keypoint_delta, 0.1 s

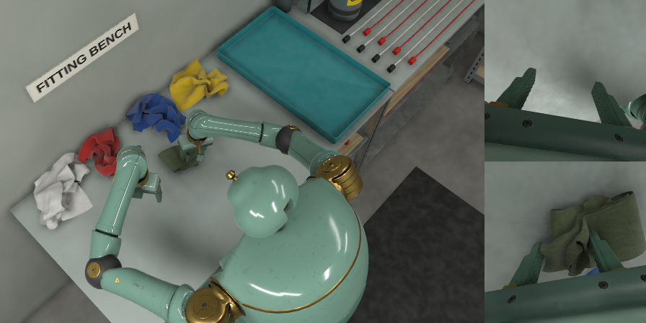R -166 1550 914, -20 98 6, -91 -16 -39, 62. L -287 1396 671, 0 100 0, 99 0 -14, 80. Base. Camera 2330, 1 87 49, 100 -1 0

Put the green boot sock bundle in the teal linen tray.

R498502499496499499505501502 L500500500 B500500500
